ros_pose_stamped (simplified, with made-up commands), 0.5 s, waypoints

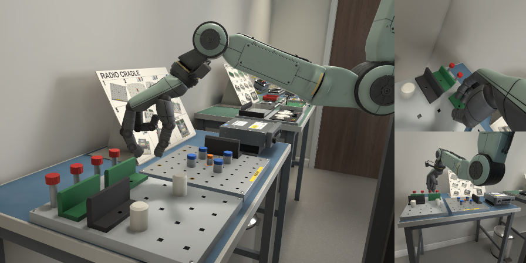R 531 -251 947, 1 3 -100, 88 -48 -1, 23, tips 20 35 148, 30 77 150, 8 78 150, -13 48 80. Base. Camera 737 384 1157, -44 -87 -24, -90 44 5
pose: {position: {x: 0.5314, y: -0.2507, z: 0.9473}, orientation: {x: -0.859, y: -0.511, z: -0.012, w: 0.010}}
gripper: {position: 0.0231}
thumb: {thumb_x: 0.0196, thumb_y: 0.0352, thumb_z: 0.1484}
index: {index_x: 0.0305, index_y: 0.0771, index_z: 0.1497}
middle: {middle_x: 0.0084, middle_y: 0.0777, middle_z: 0.1503}
ring: {ring_x: -0.0134, ring_y: 0.0482, ring_z: 0.0798}
base: {forward: 0.0000, left: 0.0000, turn_left: 0.000}

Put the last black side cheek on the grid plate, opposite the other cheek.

pose: {position: {x: 0.6277, y: -0.1910, z: 0.9325}, orientation: {x: -0.937, y: -0.341, z: -0.067, w: 0.023}}
gripper: {position: 0.0230}
thumb: {thumb_x: 0.0196, thumb_y: 0.0353, thumb_z: 0.1484}
index: {index_x: 0.0304, index_y: 0.0768, index_z: 0.1496}
middle: {middle_x: 0.0084, middle_y: 0.0778, middle_z: 0.1503}
ring: {ring_x: -0.0134, ring_y: 0.0482, ring_z: 0.0800}
base: {forward: 0.0001, left: 0.0000, turn_left: 0.000}
